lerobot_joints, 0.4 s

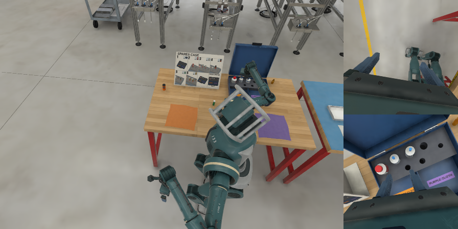R joints 101 141 -84 88 66 -81 36, -29 -781 139, -2 -44 -90, -100 3 1, 47. L joints 14 101 7 130 112 -99 41, 289 352 216, 0 0 -100, 0 -100 0, 110. Torso joints 332. Base. Camera 166 657 1272, 20 -59 -79, -95 -32 0
{"right_j1.pos": 100.7, "right_j2.pos": 141.5, "right_j3.pos": -84.1, "right_j4.pos": 87.6, "right_j5.pos": 65.6, "right_j6.pos": -81.1, "right_j7.pos": 35.7, "right_grip.pos": 43, "left_j1.pos": 13.7, "left_j2.pos": 101.1, "left_j3.pos": 7.2, "left_j4.pos": 130.3, "left_j5.pos": 112.0, "left_j6.pos": -98.6, "left_j7.pos": 41.3, "left_grip.pos": 100, "t1.pos": 332.2, "forward.pos": 0.0, "left.pos": 0.0, "turn_left.pos": 0.0}

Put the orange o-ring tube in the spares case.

{"right_j1.pos": 102.1, "right_j2.pos": 146.3, "right_j3.pos": -83.7, "right_j4.pos": 108.1, "right_j5.pos": 66.1, "right_j6.pos": -86.1, "right_j7.pos": 42.8, "right_grip.pos": 43, "left_j1.pos": 13.6, "left_j2.pos": 101.0, "left_j3.pos": 7.2, "left_j4.pos": 130.3, "left_j5.pos": 111.9, "left_j6.pos": -98.6, "left_j7.pos": 41.3, "left_grip.pos": 100, "t1.pos": 332.5, "forward.pos": 0.0, "left.pos": 0.1, "turn_left.pos": 0.0}
